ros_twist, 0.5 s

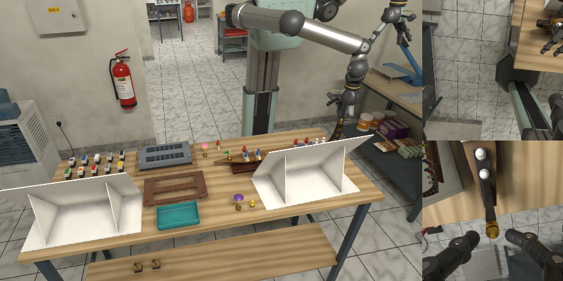R 534 142 213, -5 2 -100, -99 11 5, 29, tips 0 -24 146, 23 102 129, 0 22 147, -23 103 129. L 418 344 496, 0 0 -100, 0 -100 0, 126, tips 0 76 145, 23 -102 129, 0 -74 147, -23 -102 129. Base. Camera 1442 -633 850, -80 15 -58, 20 98 -3

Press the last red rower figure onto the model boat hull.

right_twist: {linear: {x: -0.026, y: -0.058, z: 0.042}, angular: {x: 0.00, y: 0.00, z: 0.00}}
right_gripper: {position: 0.029}
right_thumb: {thumb_x: 0.000, thumb_y: 0.000, thumb_z: 0.000}
right_index: {index_x: 0.000, index_y: 0.000, index_z: 0.000}
right_middle: {middle_x: 0.000, middle_y: 0.000, middle_z: 0.000}
right_ring: {ring_x: 0.000, ring_y: 0.000, ring_z: 0.000}
left_twist: {linear: {x: 0.000, y: 0.000, z: 0.000}, angular: {x: 0.00, y: 0.00, z: 0.00}}
left_gripper: {position: 0.126}
left_thumb: {thumb_x: 0.000, thumb_y: 0.000, thumb_z: 0.000}
left_index: {index_x: 0.000, index_y: 0.000, index_z: 0.000}
left_middle: {middle_x: 0.000, middle_y: 0.000, middle_z: 0.000}
left_ring: {ring_x: 0.000, ring_y: 0.000, ring_z: 0.000}
cmd_vel: {linear: {x: 0.000, y: 0.000}, angular: {z: 0.000}}
